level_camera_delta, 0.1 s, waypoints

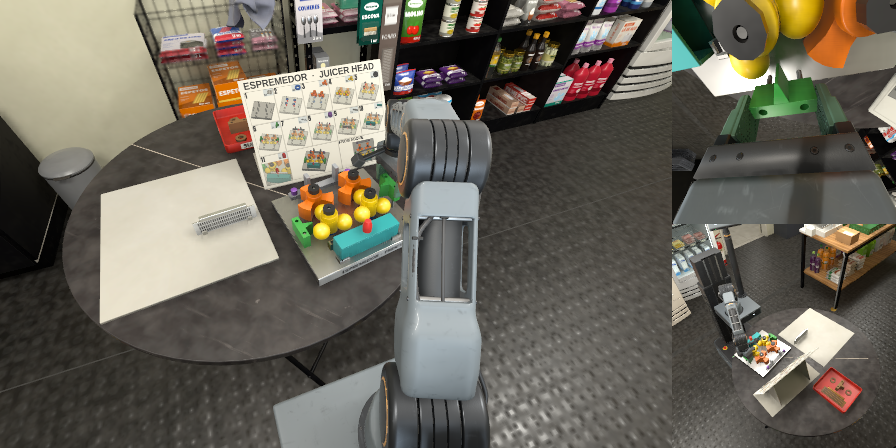R 145 561 639, 0 100 0, -48 0 87, 69. Base. Head -20 49. Camera 665, 0 75 66, 100 0 0

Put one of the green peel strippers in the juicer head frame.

R500503501500500501490 B500500500 E499500
